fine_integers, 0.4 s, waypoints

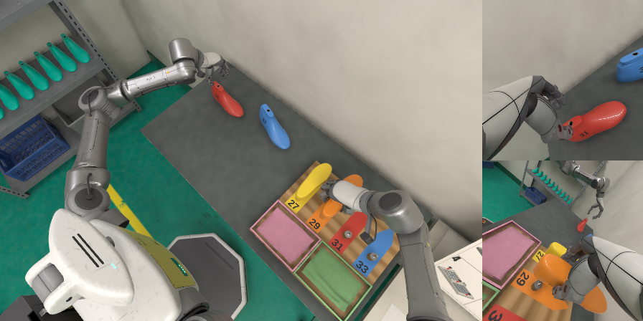R 580 -285 160, 4 -1 -100, 9 100 -1, 40, tips 14 21 134, 25 77 135, 6 79 135, -11 80 131. L 740 365 140, -1 0 -100, -99 13 1, 45, tips 14 -20 134, 25 -82 135, 6 -82 135, -11 -82 131. Base. Camera 274 -237 978, 26 31 -91, 65 -76 -7
58005,-28540,16004,1384,31025,-129,4017,1378,2122,13379,2470,7663,13487,610,7855,13533,-1142,7988,13120,74049,36520,13972,20678,-23609,-88,4521,1362,-2031,13391,2492,-8161,13531,650,-8184,13508,-1100,-8244,13103,0,0,0

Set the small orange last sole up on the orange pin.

58044,-28479,14315,1324,30943,-22,2616,1377,4175,12897,2393,6673,13326,654,7309,13374,-1157,7775,13137,74106,36615,12725,20578,-23538,-83,4494,1392,-2014,13393,2491,-8103,13529,625,-8170,13510,-1102,-8259,13100,-66,-21,-3
